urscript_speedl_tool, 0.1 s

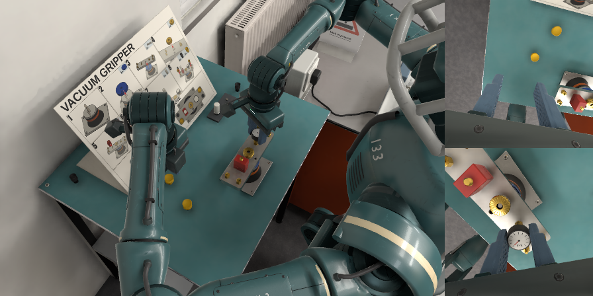R 95 770 570, 0 100 0, -58 0 82, 28. L -106 671 385, 0 100 0, 52 0 85, 44. Base. Camera 892, 1 82 57, 100 -1 0

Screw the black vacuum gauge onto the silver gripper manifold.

speedl(in_tool([0.000, 0.000, 0.000, 0.01, -0.01, 0.87]), a=5) # right
rq_move(200) # right
speedl(in_tool([0.000, 0.000, 0.000, 0.00, 0.00, 0.00]), a=5) # left
rq_move(154) # left
set_base([0.000, 0.000, 0.00])
